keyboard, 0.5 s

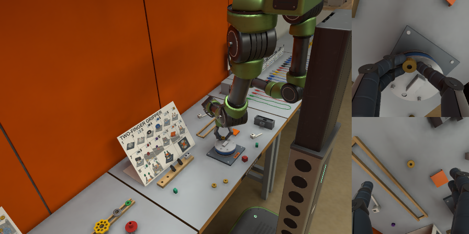R 290 947 1488, 0 100 0, 35 0 -94, 126, tips 0 -75 145, 12 74 146, -12 74 146. L 176 1010 1249, -1 100 1, 98 1 -21, 16, tips 0 17 145, 12 -16 147, -12 -15 146. Base. Camera 1883, -6 56 83, 99 10 0

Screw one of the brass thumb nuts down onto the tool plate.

L> a1 s1 e60 x15
